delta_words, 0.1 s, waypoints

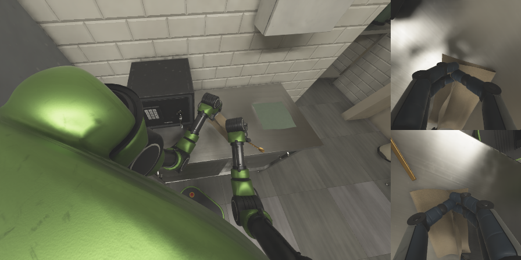R 241 733 368, 0 100 0, -81 0 -58, 0, tips 0 -8 142, 12 -2 144, -12 0 145. L 121 734 539, -2 100 2, 67 0 74, 0, tips 0 1 139, 12 -3 144, -12 -6 144. Camera 1670, 0 86 51, 100 0 0

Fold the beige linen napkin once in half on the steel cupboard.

R left 13 down 12 near 11 tipaway 0 open 1t500525485i500480488m500479487 L left 13 down 12 near 9 tipaway 0t500483489i500516491m500518491
